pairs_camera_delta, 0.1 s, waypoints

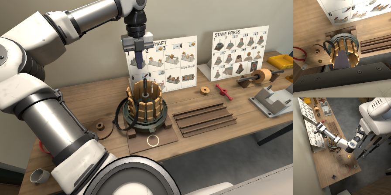R -30 -135 525, 5 75 66, 97 -21 16, 0. Base. Camera 1417, 0 -65 -76

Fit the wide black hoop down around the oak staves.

position x=-41 y=+33 z=-14 rotation rx=+1.4 ry=-12.0 rz=-12.9 grip=+40 | base forward=+0 left=+0 turn_left=+0.0
